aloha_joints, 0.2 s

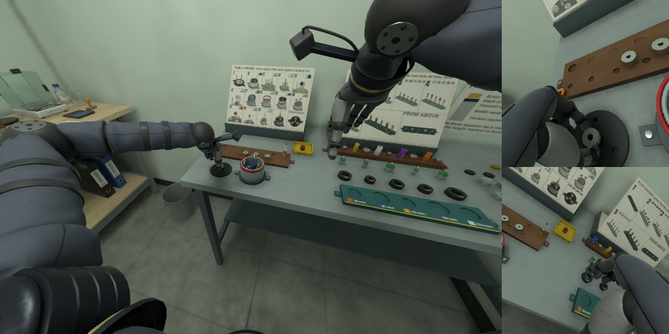R joints 119 18 -80 97 -97 96 -104, 495 7 270, 0 0 -100, 100 5 0, 96, tips 15 -12 123, 21 106 124, 4 106 125, -13 107 122, -28 104 102. L joints 114 65 -122 107 60 -66 82, 569 379 26, 3 -5 -100, -86 -51 0, 11, tips 15 -27 124, 15 -63 125, 6 -44 73, -10 -40 64, -21 -39 58. Torso joints 606. Camera 128 36 449, 71 33 -62, 42 -91 0
[1.997, 1.142, -2.122, 1.862, 1.053, -1.145, 1.423, 0.11, 0.015, -0.027, 0.124, 0.015, -0.063, 0.125, 0.006, -0.044, 0.073, -0.010, -0.040, 0.064, -0.021, -0.039, 0.058, 2.073, 0.318, -1.404, 1.702, -1.687, 1.682, -1.816, 1.00, 0.015, -0.012, 0.123, 0.021, 0.106, 0.124, 0.004, 0.106, 0.125, -0.013, 0.107, 0.122, -0.028, 0.104, 0.102, 0.606]

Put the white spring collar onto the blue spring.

[2.028, 1.147, -2.097, 1.863, 1.090, -1.182, 1.388, 0.00, 0.016, -0.037, 0.122, 0.016, -0.055, 0.123, 0.006, -0.044, 0.070, -0.010, -0.040, 0.061, -0.021, -0.040, 0.056, 2.073, 0.319, -1.404, 1.703, -1.687, 1.683, -1.815, 1.00, 0.015, -0.012, 0.123, 0.021, 0.106, 0.124, 0.004, 0.106, 0.125, -0.013, 0.107, 0.122, -0.028, 0.104, 0.102, 0.606]
